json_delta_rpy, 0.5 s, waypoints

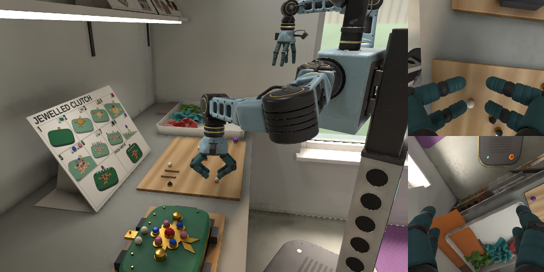R 365 -248 327, 0 0 -100, 0 100 0, 112, tips 19 -66 131, 19 66 131, -19 66 131, -19 -66 131. L 273 404 50, -8 12 -99, 83 56 0, 23, tips 19 19 109, 19 -20 109, -19 -19 109, -19 20 109. Base. Camera -167 1001 476, 58 -73 -36, -78 -62 0

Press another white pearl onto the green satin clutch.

{"right": {"position": {"x": 0.0, "y": 0.1, "z": 0.3}, "rotation": {"roll": 0.1, "pitch": 0.0, "yaw": 0.0}}, "left": {"position": {"x": 2.9, "y": -28.6, "z": -25.1}, "rotation": {"roll": -0.4, "pitch": -0.2, "yaw": 4.5}, "thumb": {"thumb_x": 0.0, "thumb_y": 0.0, "thumb_z": -0.1}, "index": {"index_x": 0.0, "index_y": -0.1, "index_z": -0.1}, "middle": {"middle_x": 0.0, "middle_y": -0.1, "middle_z": -0.1}, "ring": {"ring_x": 0.0, "ring_y": 0.1, "ring_z": -0.1}}, "base": {"forward": -0.1, "left": 0.1, "turn_left": 0.0}}
